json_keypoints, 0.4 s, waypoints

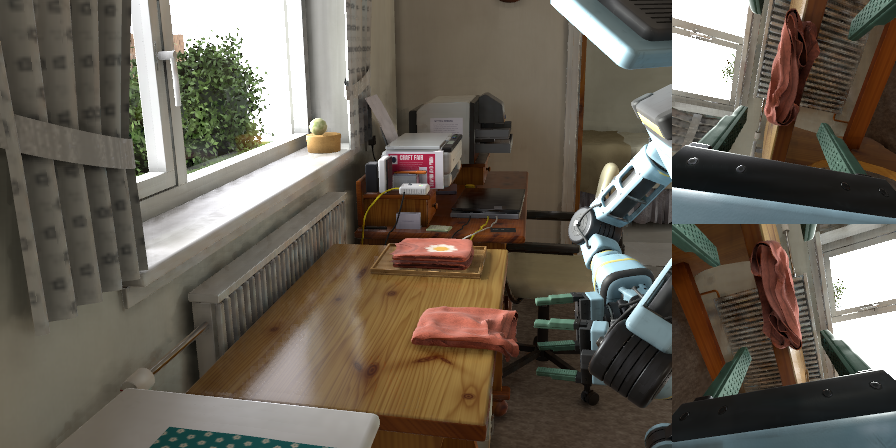R 365 -58 7, 98 19 -7, 7 0 100, 90. L 367 60 5, 98 -18 -7, -7 0 -100, 90. Base. Camera 394 1335 586, 28 -93 -25, -96 -27 -5
{"right": {"points": [247.4, -80.1, 15.3, 361.0, -58.0, -48.0, 369.0, -57.9, 61.4]}, "left": {"points": [249.2, 82.1, 13.8, 362.9, 60.1, -49.6, 370.9, 60.1, 60.1]}, "base": [0.0, 0.0, 0.000]}

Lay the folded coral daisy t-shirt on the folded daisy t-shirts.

{"right": {"points": [254.9, -81.5, 14.7, 370.3, -60.3, -28.1, 375.1, -60.4, 41.5]}, "left": {"points": [256.7, 83.4, 13.5, 372.2, 62.5, -29.6, 377.0, 62.3, 40.2]}, "base": [0.1, 0.0, 0.000]}
